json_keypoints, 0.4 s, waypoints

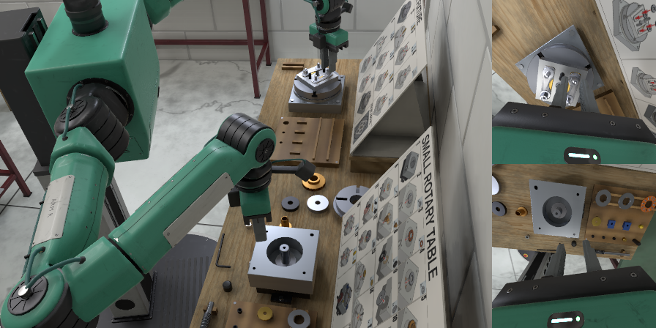R 377 -421 204, 0 0 -100, 3 -100 0, 30. L 611 238 114, 0 0 -100, 56 -83 0, 20. Base. Camera 410 -1024 906, -5 74 -67, 99 -4 -12
{"right": {"points": [377.3, -421.0, 323.6, 376.4, -396.3, 203.6, 377.8, -445.9, 203.6]}, "left": {"points": [611.7, 238.0, 234.2, 622.8, 221.7, 114.1, 600.2, 255.0, 114.3]}, "base": [0.0, 0.0, 0.000]}

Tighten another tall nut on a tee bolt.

{"right": {"points": [377.3, -421.0, 323.5, 376.4, -395.9, 203.5, 377.9, -446.1, 203.5]}, "left": {"points": [611.9, 237.8, 232.2, 631.3, 234.9, 112.2, 591.5, 240.8, 112.3]}, "base": [0.2, -0.1, 0.000]}
